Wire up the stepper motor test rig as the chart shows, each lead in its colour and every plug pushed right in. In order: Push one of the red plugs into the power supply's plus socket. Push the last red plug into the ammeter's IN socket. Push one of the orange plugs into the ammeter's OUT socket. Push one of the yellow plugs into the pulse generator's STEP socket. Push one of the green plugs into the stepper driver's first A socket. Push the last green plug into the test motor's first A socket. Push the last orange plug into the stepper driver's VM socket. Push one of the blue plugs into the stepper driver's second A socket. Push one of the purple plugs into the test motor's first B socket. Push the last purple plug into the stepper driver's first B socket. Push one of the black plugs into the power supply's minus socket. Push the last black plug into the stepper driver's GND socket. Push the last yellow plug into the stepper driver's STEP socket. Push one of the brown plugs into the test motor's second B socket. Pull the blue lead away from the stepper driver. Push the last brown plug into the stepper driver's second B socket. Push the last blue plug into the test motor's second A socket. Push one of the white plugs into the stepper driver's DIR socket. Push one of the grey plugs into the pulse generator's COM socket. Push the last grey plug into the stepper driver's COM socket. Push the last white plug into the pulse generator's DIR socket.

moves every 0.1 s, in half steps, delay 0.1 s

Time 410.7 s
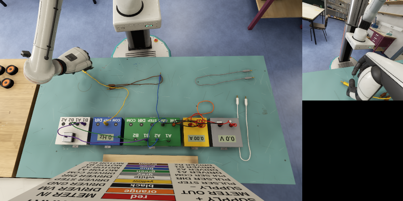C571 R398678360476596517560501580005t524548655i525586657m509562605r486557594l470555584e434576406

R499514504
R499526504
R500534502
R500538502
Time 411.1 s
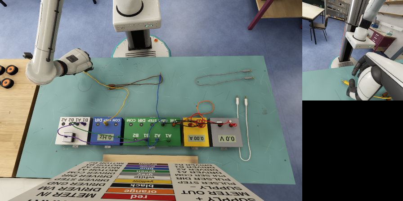C571 R397682360476595518560500580005t524548655i525586657m509562605r486557594l470555584e433578404

R499534504
R497526506
R499518506
hold
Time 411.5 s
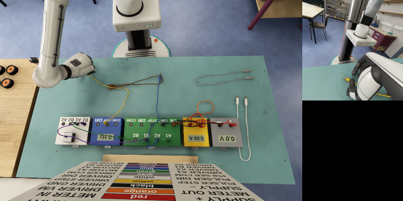C571 R397690360476595518560500580005t524548655i525586657m509562605r486557594l470555584e432580403

R500500502
hold
R500498502500502500500
R502498502
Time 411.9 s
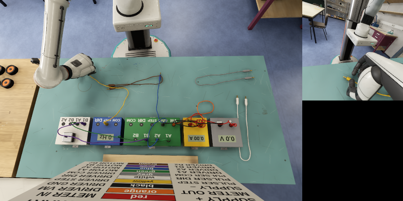C571 R397690360476596517560501580005t524548655i525586657m509562605r486557594l470555584e432580403

hold
hold
R500500502
R500504500
R500510500
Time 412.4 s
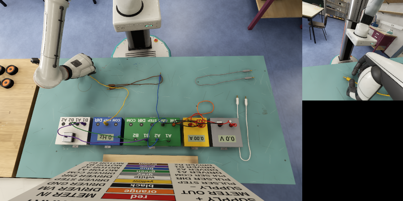C571 R397691361476595518561500579005t524548655i525586657m509562605r486557594l470555584e432581402

R500512500
R500512500
R500512500
R502510500
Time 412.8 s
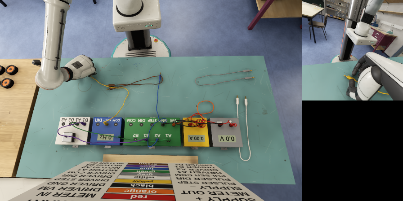C571 R397694360476595518561500579005t524548655i525586657m509562605r486557594l470555584e432582401

hold
R502500502
Rt500504500i500497500
Rt500506500i500495500
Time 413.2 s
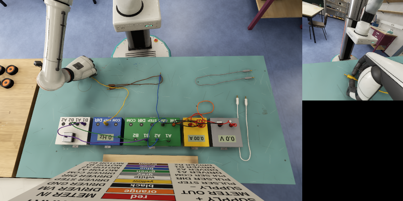C571 R397695360476595518561500579004t524549655i525585657m509562605r486557594l470555584e431583401

Ri500495500
Rt500503500i500495500
Rt500503500i501495500
Rt500498500i500499500
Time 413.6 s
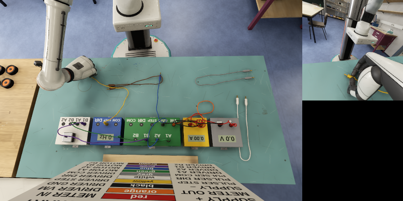C571 R397695360476595518561500579000t524554655i526580657m509562605r486557594l470555584e431582401

Rt501500499i501498498m500500499r500500499
Rt501502498i501497497m500500495r500500496l501501497
Rl501501496
Rt500503499i500497499m500500495r500500496
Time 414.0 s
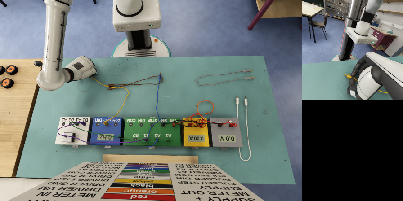C571 R397695360476595518561500579000t525553654i527579656m509562601r486557590l470556581e431582401

Rm500500496r500500496l500501497
Rt500502500i500498500m500500496r500500496l500501497
Rm500500497r499501497l500501497
Rr499502498l500500499
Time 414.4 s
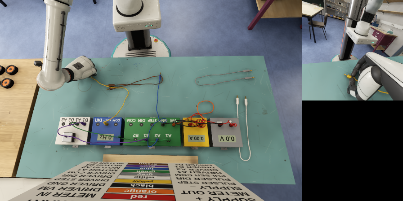C571 R397695360476595518561500579000t525553655i526579657m509562596r486557586l470557578e431582401

hold
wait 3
R500492502
R500484502
R500478500
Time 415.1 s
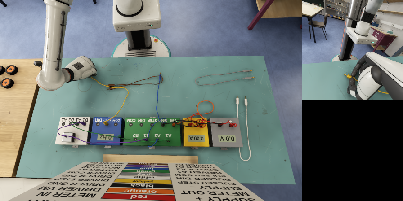C571 R397694360476595518561501579000t525553655i526579657m509562596r486559585l469557577e432582401

R498478502
R498478502
R500482502
R500488502
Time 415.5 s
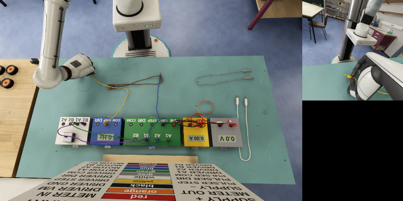C571 R396689360476596518561501579000t525553655i526579657m509562596r486559585l469557577e432580403

hold
hold
hold
R506488499498498502500t500504498i500497498
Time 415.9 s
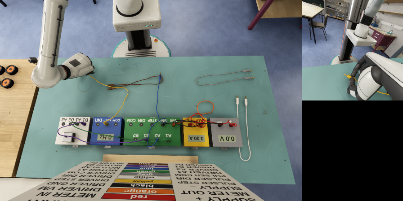C571 R396689360476596518561501579000t525554655i526579657m509562596r486559585l469557577e432580403

R511474494494498501500i500496498m500501497r500501497l501501498
R518462491488500496500t500505497i501495497m500501496r500501496l501501497
R522456488485502491500m500500496
R529454485480504488500m500501497r500501497l500501497
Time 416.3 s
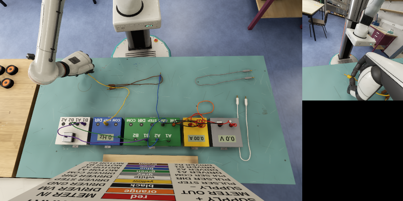C571 R400682357478597510561505579000t524554654i526579657m509563592r486560582l470558575e435574407

R534456479478504486500t501506497i501494497r500502498
R536460480478506484500t501507496i501493496
R536466478477506482500t501508496i502492496m500500499
R534470479477506480500t501509495i502491495r499500499
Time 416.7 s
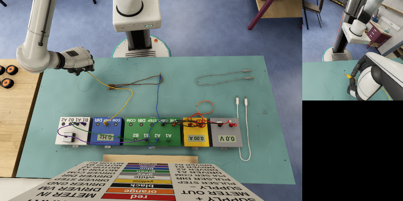C571 R408673351489599493565512575000t525554654i526578657m509564590r486561580l469559572e437567415

R532472479479506480500t501510495i502490495
R532474479479506480500
R534480481479506480500
R531482483479506480500
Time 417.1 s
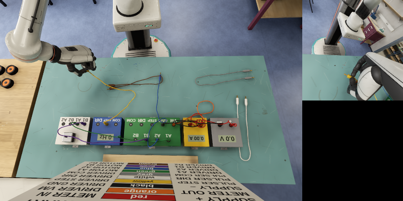C571 R417668345503597477570514570000t525554654i526578657m509564589r485561580l469559572e437563420

R530484481479506480500
R532486481479508480500
R534486481479508480500
R534484479479508480500
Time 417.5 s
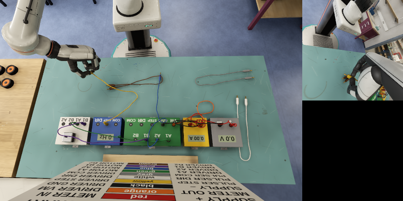C571 R425664339514591462576515563000t525554654i526578657m509564589r485561580l469559572e438561424

R534486479479508480500
R538490480479508480500
R540492480479510480500
R540494478479510480500
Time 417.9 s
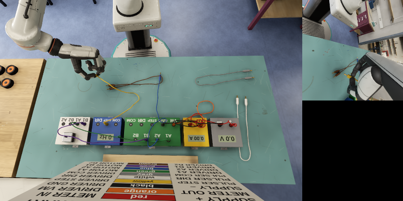C571 R433662333523581447582513556000t525554654i526578657m509564589r485561580l469559572e439559428

R540492476481510481500
R542494477481512481500
R544494477479512480500
R547496473479512482500
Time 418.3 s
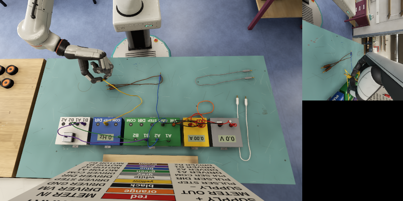C571 R443660326529569433588508546000t525554654i526578657m509564589r485561580l469559572e440558430

R550498468481512483500
R555498465480514485500
R555498461478514484500
R560500455480514486500
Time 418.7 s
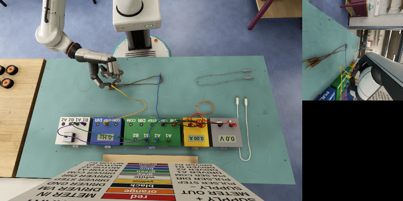C571 R454658317528555421593504536000t525554654i526578657m509564589r485561580l469559572e442557429

R565502452482514489500
R567502454481512491500
R566502456483510493500
R567504452485510493500
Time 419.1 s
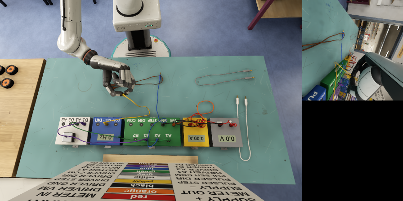C571 R468658305523543412597501526000t525554654i526578657m509564589r485561580l469559572e446558426

R567508450487508496500
R563514450488506498500
R557516449488504498500
R553516448490502498500
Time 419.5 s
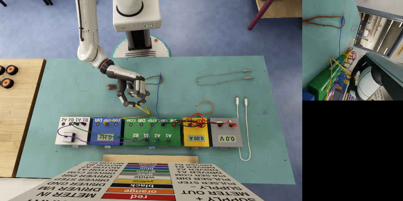C571 R482661293519534408598501520000t525554654i526578657m509564589r485561580l469559572e451562418

R553514450492498499500
R546514455494496499500
R537516464496494499500
R524514476496494499500
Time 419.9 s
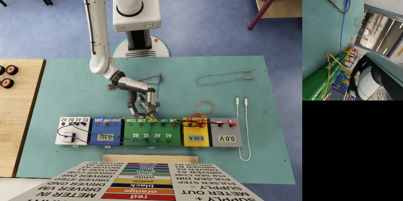C571 R491664282520531407598502522000t525554654i526578657m509564589r485561580l469559572e454568409

R517512485
R509506493498498500500t501509496i501492496
Rt500505497i500495497m500500499r500501499
Rt500504498i500496498
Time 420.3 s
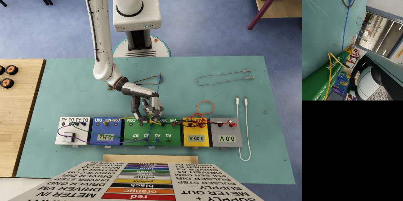C571 R494666280522530407597502524000t524554654i526578657m509564589r485561579l469559572e454571406

hold
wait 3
R498500502
R498504502
R500508502498500500500
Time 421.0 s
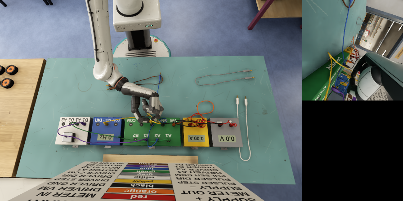C571 R494667280522530407597502524000t524554654i526578657m509564588r485561579l469559572e454571406

R500510502496500497500
R499512504
R497512504498500498500
R500508502
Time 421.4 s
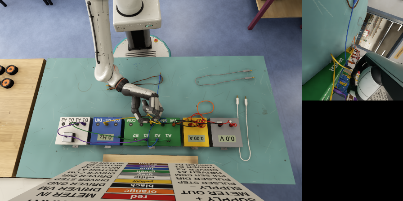C571 R494669280523528407597501524000t524554654i526578657m509564588r485561579l469559572e454573404

R500508500498500500500
R502508498
R502508498
R502504498
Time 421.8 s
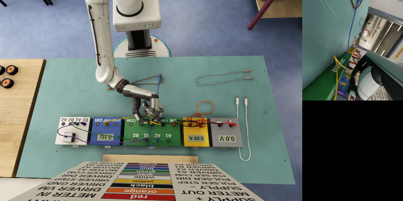C571 R494672279523527406597501524000t524554654i526578657m509564588r485561579l469559572e454574402

R502500498
R502500498
R505500497
R507500497
